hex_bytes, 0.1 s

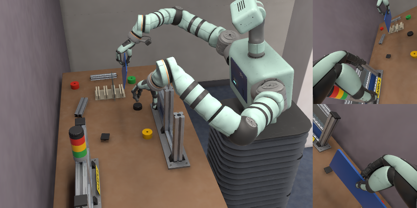R -145 788 1424, 0 100 -1, -96 -1 -29, 0, tips 13 30 105, 18 44 104, 4 41 102. L -34 713 1018, 1 100 9, 81 4 -58, 63, tips 5 -4 104, 18 -84 106, 3 -75 106. Base. Camera 1142, 0 58 81, 100 0 0

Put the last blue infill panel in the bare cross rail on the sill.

800804802800800800FFF8008008008008008008008008007FC7FE80280080080038F800800800800800800800800800753931802
